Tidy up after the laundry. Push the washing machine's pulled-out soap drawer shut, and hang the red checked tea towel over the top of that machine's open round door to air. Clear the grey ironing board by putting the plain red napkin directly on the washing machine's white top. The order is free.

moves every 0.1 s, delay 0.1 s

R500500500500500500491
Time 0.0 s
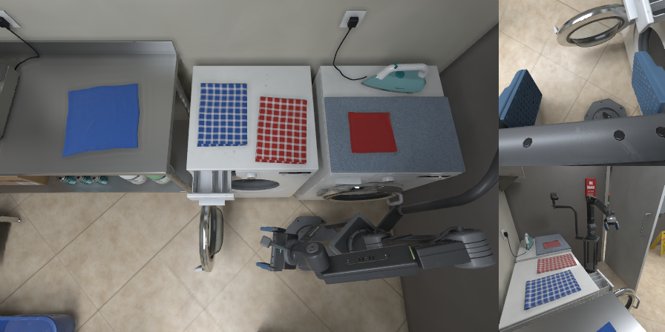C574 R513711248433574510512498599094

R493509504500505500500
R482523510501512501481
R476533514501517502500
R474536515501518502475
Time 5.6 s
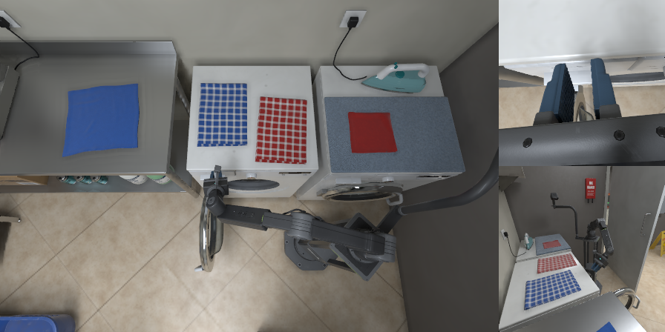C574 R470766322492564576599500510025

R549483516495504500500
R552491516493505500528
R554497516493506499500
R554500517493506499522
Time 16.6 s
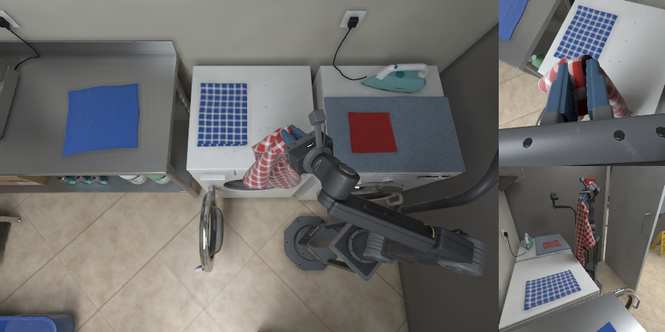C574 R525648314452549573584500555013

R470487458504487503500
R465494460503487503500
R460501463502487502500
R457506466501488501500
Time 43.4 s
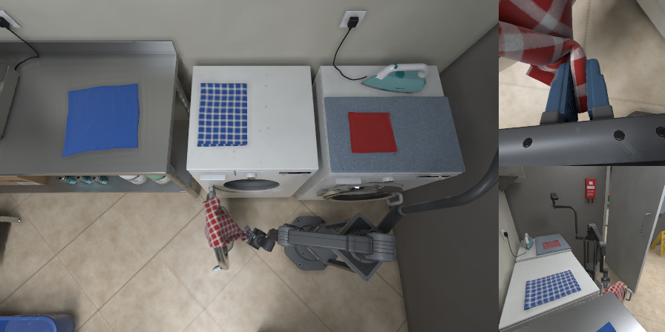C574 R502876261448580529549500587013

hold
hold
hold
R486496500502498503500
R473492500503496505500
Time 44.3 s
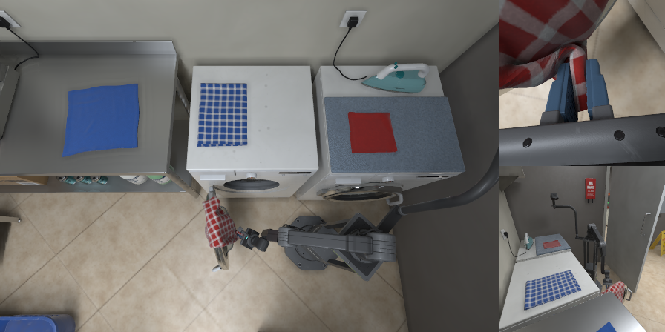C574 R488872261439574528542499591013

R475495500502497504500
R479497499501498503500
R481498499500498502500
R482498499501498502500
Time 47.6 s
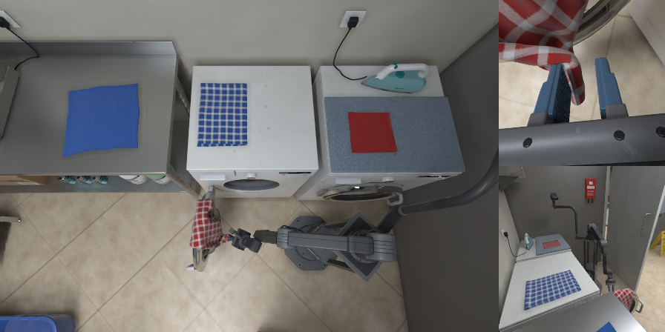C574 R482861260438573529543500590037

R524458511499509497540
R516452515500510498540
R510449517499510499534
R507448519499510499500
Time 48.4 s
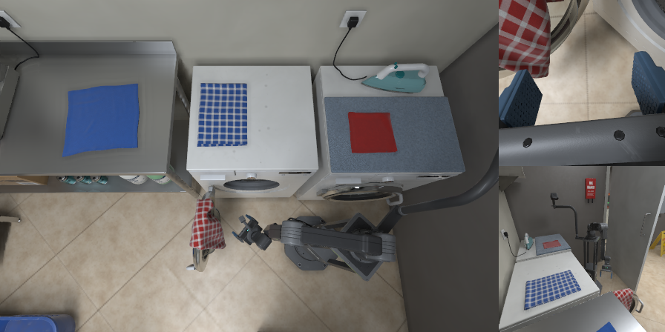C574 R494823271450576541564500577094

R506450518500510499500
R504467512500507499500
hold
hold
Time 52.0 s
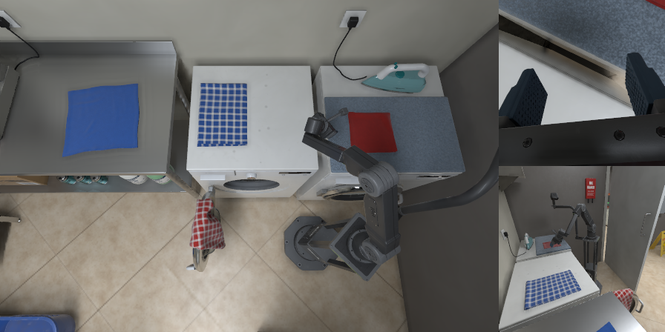C574 R592753374554578532552500414078

R547502520500519500497
R546501521500519500500
R546501520501518499500
R545502519501518499500
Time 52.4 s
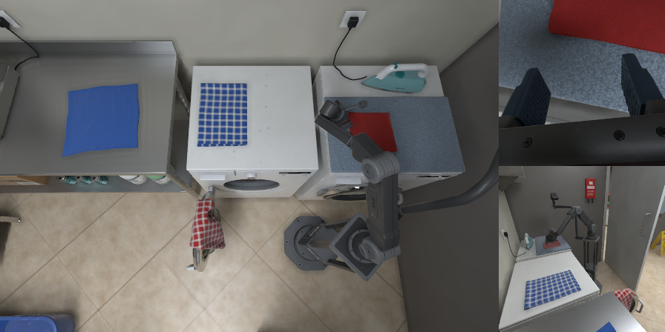C574 R612754383560578516526500403074

R544504518500518500496
R543507517500515500500
R544511515500510500500
R545518512500505500500
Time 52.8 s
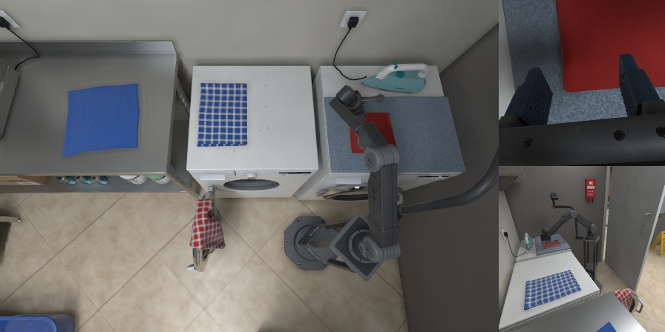C574 R630756391563578501502500400070

R543522509
R527515505
R510505502
hold
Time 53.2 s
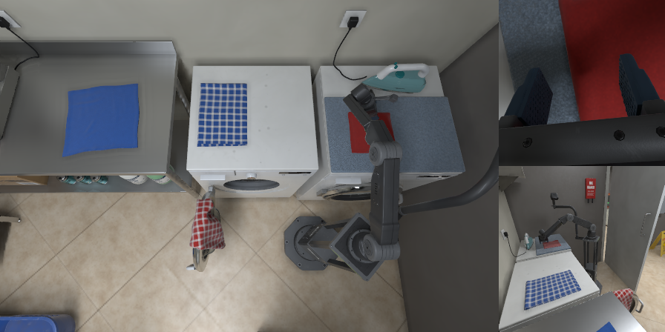C574 R645763394563578499499500400070

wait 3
R499500500
hold
R499500500
hold
hold
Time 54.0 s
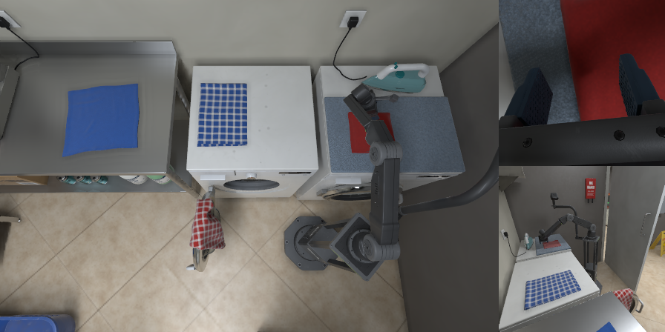C574 R644763394563578500500500400070

hold
R502511500
R504521500
R504522499
R502516500
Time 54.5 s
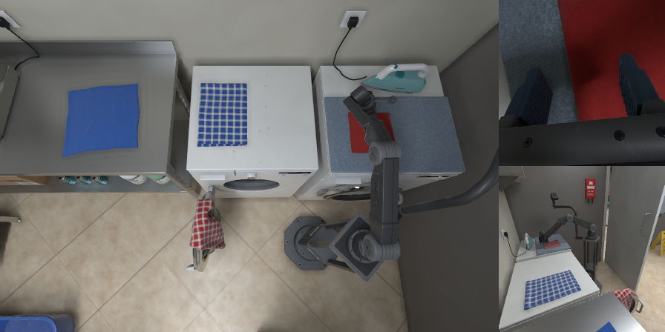C574 R645769394563578500500500400070

R500509500
hold
hold
R500503499501500500490
R500503498501500499480
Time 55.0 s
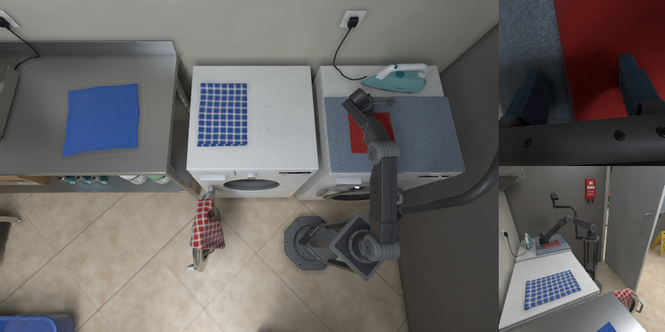C574 R646771394563578499500499400070

R500503497
R500503497500501500471
R500503497
R500503498501500500470
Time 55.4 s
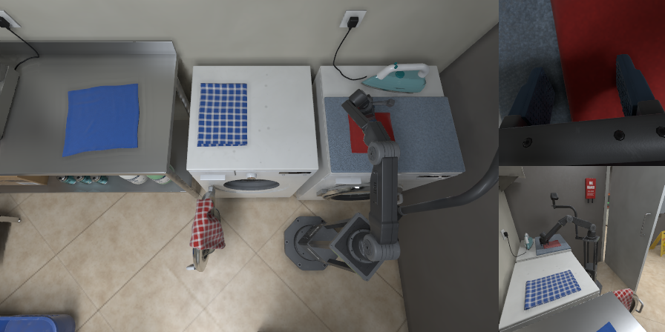C574 R646771393564577499499499400056

R500503498
R500503498501500499490
R500503498501500499490
R500503498500500500490
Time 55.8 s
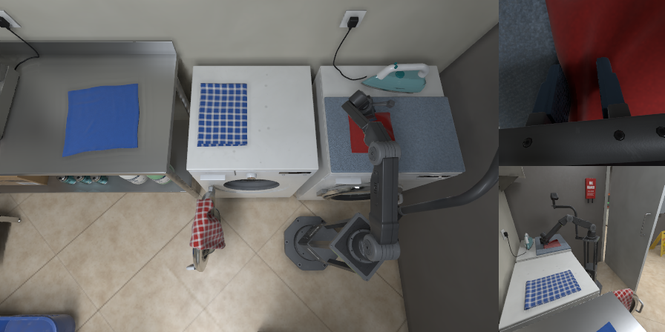C574 R646771392565576499499500400030

R500504497500500500490
R500504496500500500490
R500503496500500500490
R500503498500500499490
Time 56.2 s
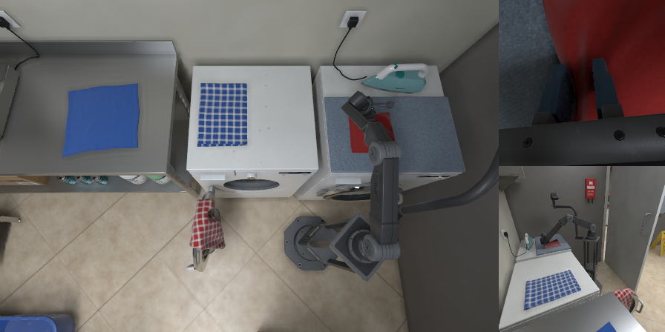C574 R646771391565576499499500400021

R500503498500500499490
R500503498500500500490
R500504500500500500493
R500504500500500500494
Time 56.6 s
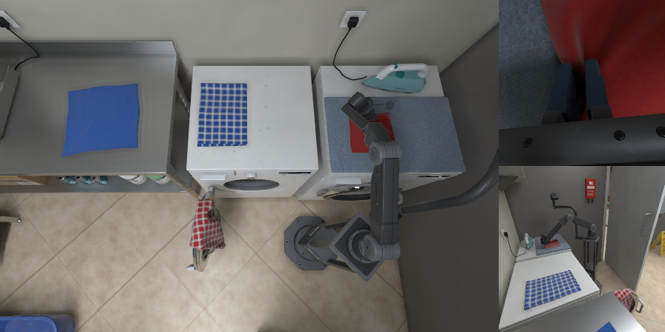C574 R646771390565576500499500400012

R500503499500500499494
R500501499500500499494
R500490497
R500477495
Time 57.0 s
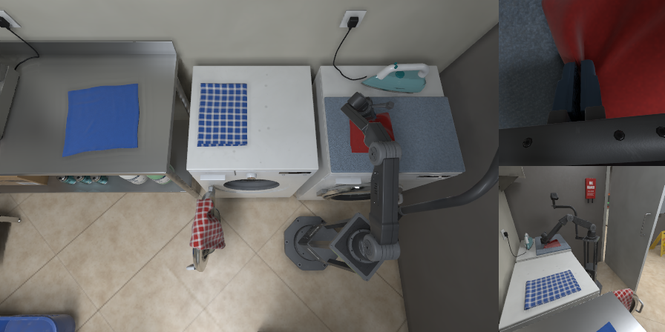C574 R646771390566575500499500400004

R499466494500497501500
R497462492500494501500
R494456489500490500500
R492451487500486500500
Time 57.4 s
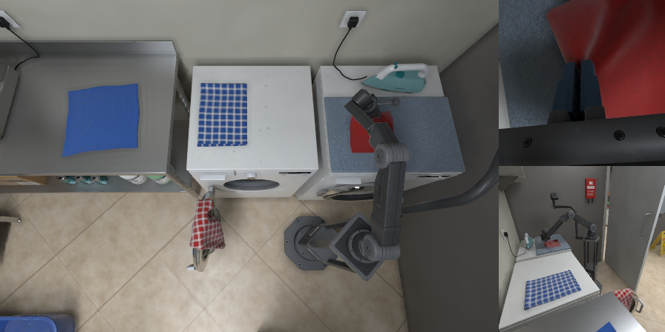C574 R645758388566576502504500400004

R491449486500484501500
R491450485499483501500
R491450485499483501500
R491454487500485501500
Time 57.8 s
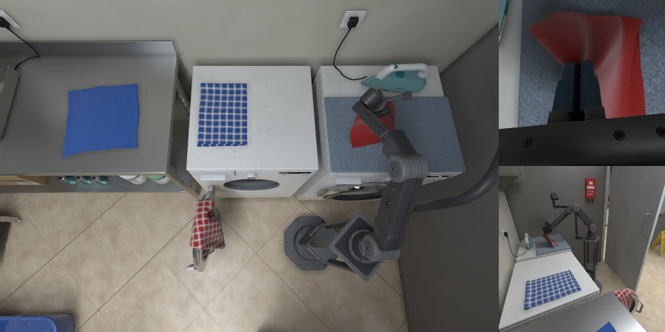C574 R641734381562576519529500404004

R494471492500491501500
R498490497
hold
hold
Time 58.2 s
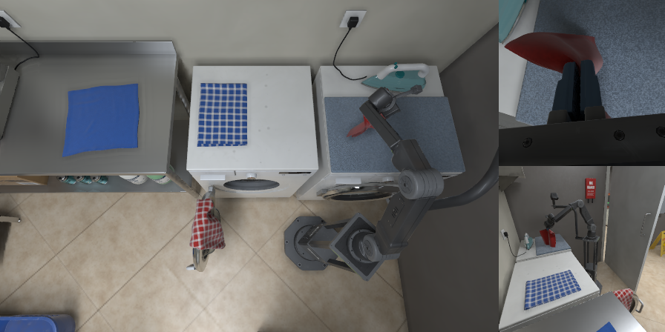C574 R639724378559577526540500408004

hold
hold
R501500500
hold
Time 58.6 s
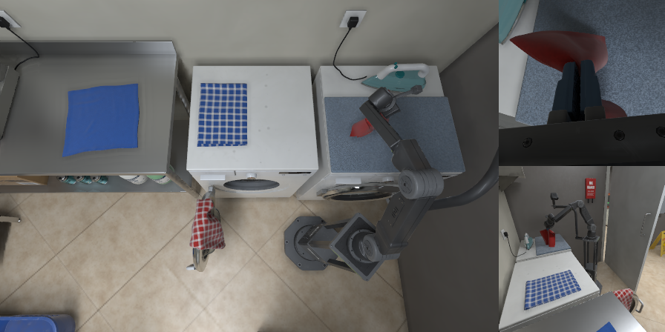C574 R639724378559577525540500408004

hold
hold
hold
hold
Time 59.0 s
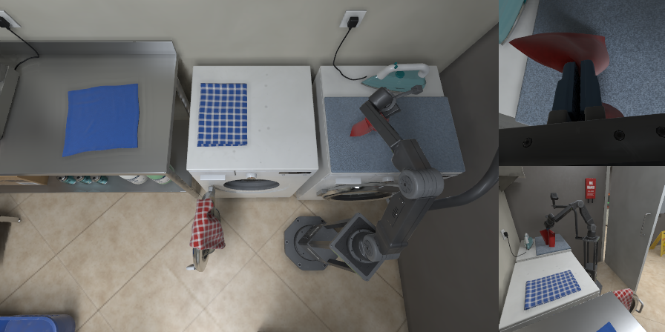C574 R639724378559577525540500408004

hold
hold
hold
R477500502500492500500
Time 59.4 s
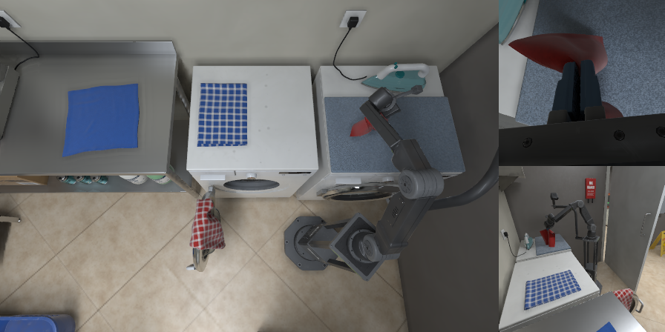C574 R639724378559577525540500408004

R454499505500484499500
R443498505501482499500
R443499505501482500500
R444499505500482500500
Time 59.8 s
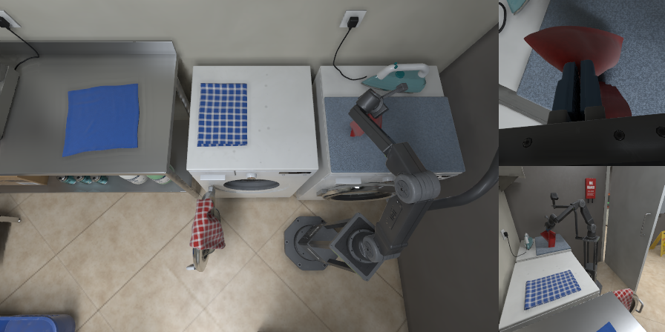C574 R624724379554576536555500417004

R444499505500482500500
R444499505500482500500
R444500505500481500500
R444501505500481500500
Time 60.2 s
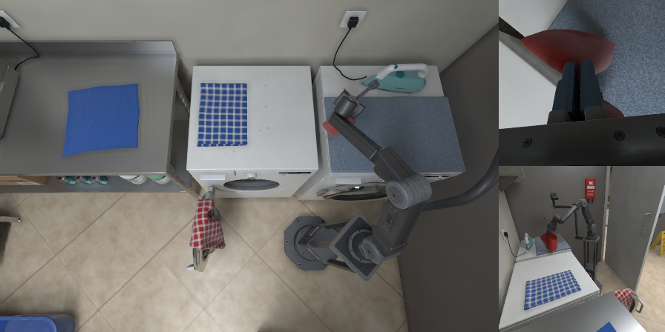C574 R597724381542576550578500437004

R444503504500482500500
R446508503500482500500
R448514503501482501500
R451523503501482501500
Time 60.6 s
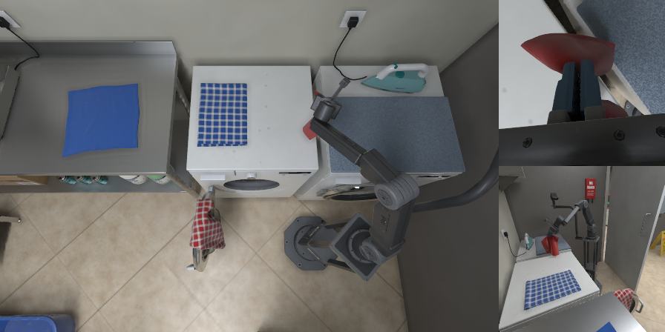C574 R573726382527575560592499460004

R454530502501483500500
R458536501500484500500
R461540501500484500500
R462542501501484500500
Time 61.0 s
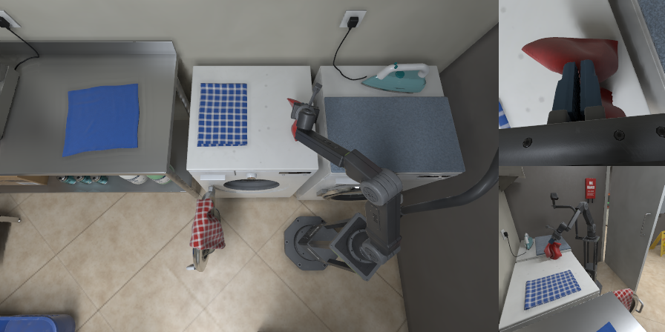C574 R554739383511575565599500483004

R462541500501485500500
R466537499500490501500
R470533500500496501500
R471531500
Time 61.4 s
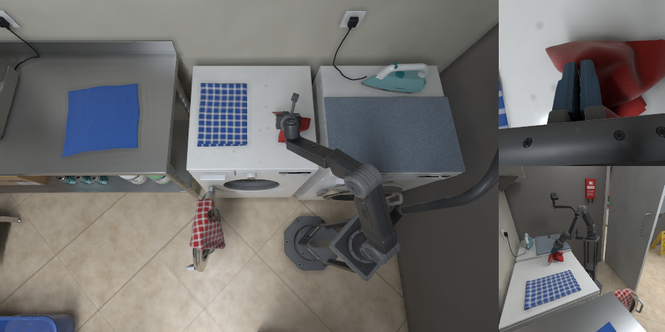C574 R539756383499575566600500501004

R471531500
R471530500
R473528500
R477522500
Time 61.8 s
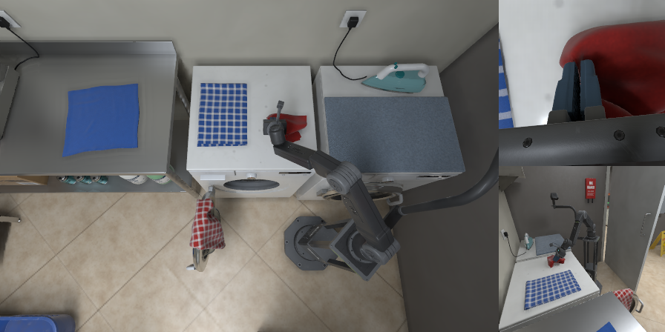C574 R526769383499575567600500501004

R482516500
R489508500
hold
hold
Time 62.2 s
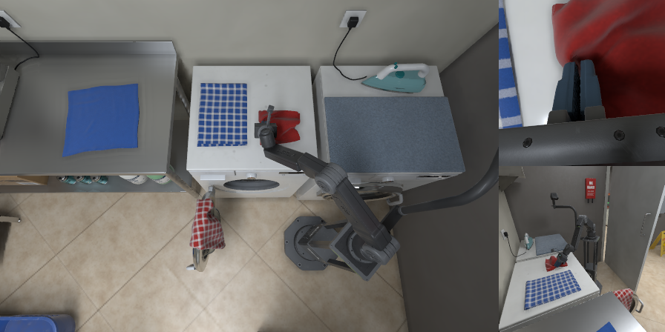C574 R520775382499575567600500501004

R501500500
R501500500500500500529
hold
R500500501499500500540
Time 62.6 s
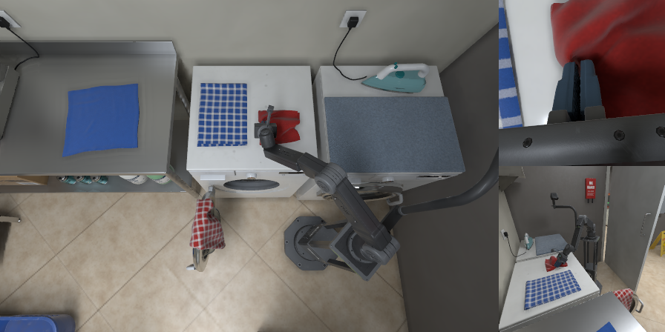C574 R520774382499574567600500501004

R500500501499500500540
R500500500500500500540
R500500500500500500540
R500497500499500500540
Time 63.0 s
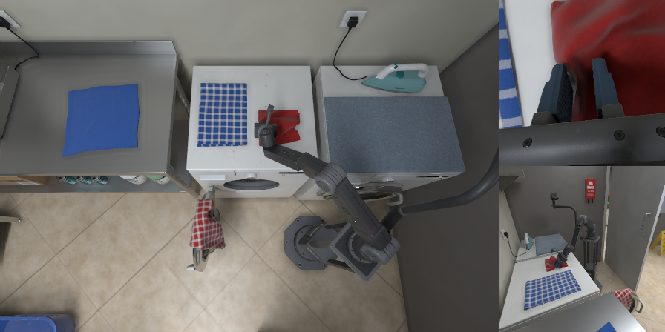C574 R520774383499575566600500501033

R500484499499500500535
R499469497500500500535
R499462489500499500500
R500463478500497500522
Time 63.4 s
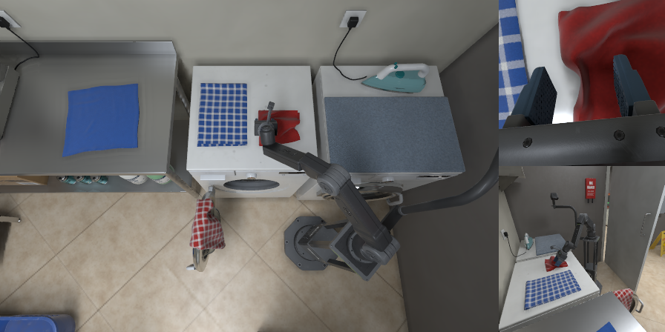C574 R520764381499575566600500502069

R499468465500496500500
R499473456499496500508
R499475451499495499500
R500476451499495499504
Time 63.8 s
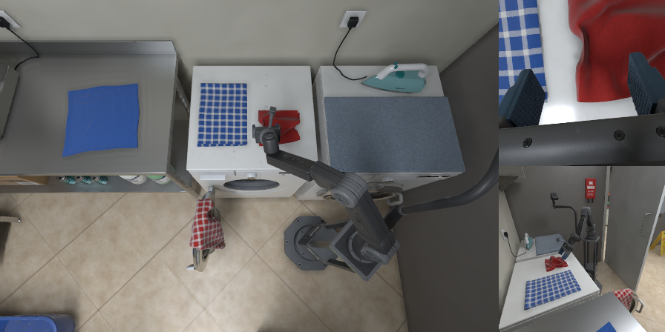C574 R520751363495576565600500508086

R499476451499495500500
R499476451499495500504
R499476450499495500500
R499478454499496500500
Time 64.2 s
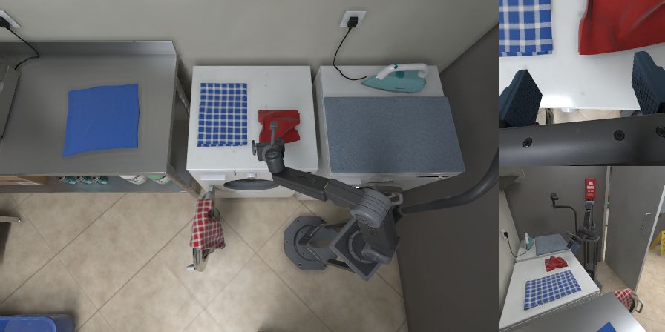C574 R520741342490576564599500516094

R500487471
R500496490
hold
hold
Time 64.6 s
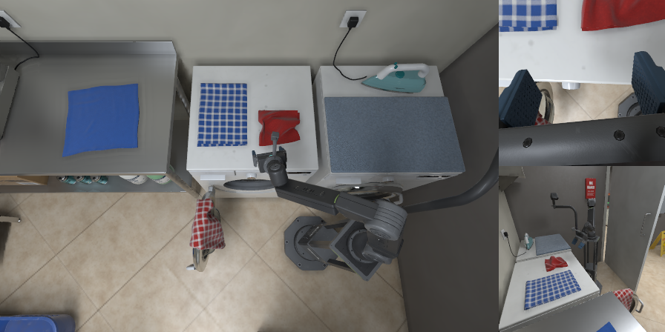C574 R520737335489577563598500518094

hold
R500500500
hold
hold
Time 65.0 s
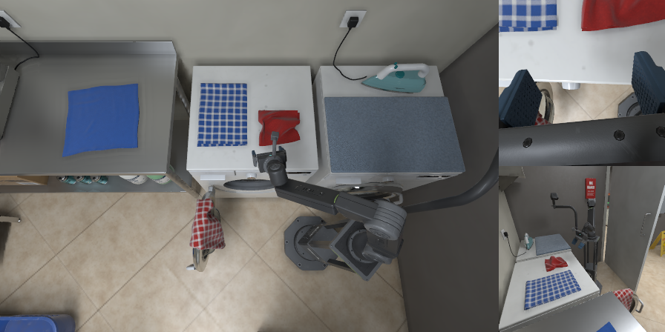C574 R520737335489577563598500517094

hold
hold
hold
hold
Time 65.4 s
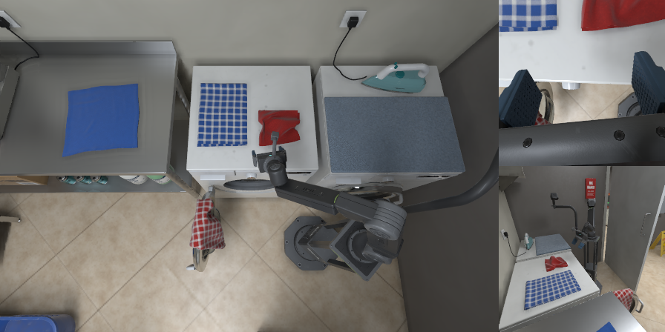C574 R520737335489577563598500517094

done
